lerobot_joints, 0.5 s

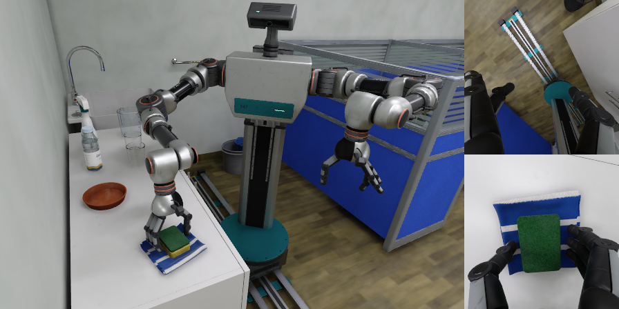R joints 75 24 -85 70 76 -70 83, 753 -182 34, 18 16 -97, 79 -62 5, 82, tips 0 -51 144, 23 49 147, 0 49 147, -23 49 146. L joints 102 48 -100 86 -82 90 -54, 582 296 207, 0 0 -100, 0 -100 0, 91, tips 0 56 145, 23 -98 133, 0 -53 147, -23 -102 129. Torso joints 687. Base. Camera 1373 103 663, -88 -16 -46, -21 98 5
{"right_j1.pos": 75.2, "right_j2.pos": 24.3, "right_j3.pos": -84.6, "right_j4.pos": 69.7, "right_j5.pos": 76.5, "right_j6.pos": -70.5, "right_j7.pos": 83.3, "right_grip.pos": 65, "right_thumb_x.pos": 0.0, "right_thumb_y.pos": -50.8, "right_thumb_z.pos": 144.5, "right_index_x.pos": 23.0, "right_index_y.pos": 49.4, "right_index_z.pos": 146.6, "right_middle_x.pos": 0.0, "right_middle_y.pos": 49.3, "right_middle_z.pos": 146.5, "right_ring_x.pos": -23.0, "right_ring_y.pos": 49.2, "right_ring_z.pos": 146.2, "left_j1.pos": 102.3, "left_j2.pos": 48.4, "left_j3.pos": -100.0, "left_j4.pos": 85.5, "left_j5.pos": -81.9, "left_j6.pos": 89.8, "left_j7.pos": -53.7, "left_grip.pos": 73, "left_thumb_x.pos": 0.0, "left_thumb_y.pos": 55.7, "left_thumb_z.pos": 145.1, "left_index_x.pos": 23.0, "left_index_y.pos": -97.7, "left_index_z.pos": 133.4, "left_middle_x.pos": 0.0, "left_middle_y.pos": -53.5, "left_middle_z.pos": 146.7, "left_ring_x.pos": -23.0, "left_ring_y.pos": -102.2, "left_ring_z.pos": 129.4, "t1.pos": 686.6, "forward.pos": 0.0, "left.pos": 0.0, "turn_left.pos": 0.0}

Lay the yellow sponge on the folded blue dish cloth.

{"right_j1.pos": 78.9, "right_j2.pos": 28.6, "right_j3.pos": -81.9, "right_j4.pos": 78.9, "right_j5.pos": 77.8, "right_j6.pos": -76.8, "right_j7.pos": 87.5, "right_grip.pos": 66, "right_thumb_x.pos": 0.0, "right_thumb_y.pos": -51.2, "right_thumb_z.pos": 144.4, "right_index_x.pos": 23.0, "right_index_y.pos": 49.4, "right_index_z.pos": 146.3, "right_middle_x.pos": 0.0, "right_middle_y.pos": 49.4, "right_middle_z.pos": 146.4, "right_ring_x.pos": -23.0, "right_ring_y.pos": 49.2, "right_ring_z.pos": 146.1, "left_j1.pos": 102.3, "left_j2.pos": 48.4, "left_j3.pos": -100.0, "left_j4.pos": 85.6, "left_j5.pos": -81.9, "left_j6.pos": 89.8, "left_j7.pos": -53.6, "left_grip.pos": 73, "left_thumb_x.pos": 0.0, "left_thumb_y.pos": 55.6, "left_thumb_z.pos": 145.2, "left_index_x.pos": 23.0, "left_index_y.pos": -101.9, "left_index_z.pos": 129.4, "left_middle_x.pos": 0.0, "left_middle_y.pos": -53.8, "left_middle_z.pos": 146.7, "left_ring_x.pos": -23.0, "left_ring_y.pos": -101.8, "left_ring_z.pos": 129.5, "t1.pos": 686.7, "forward.pos": 0.0, "left.pos": 0.0, "turn_left.pos": 0.0}
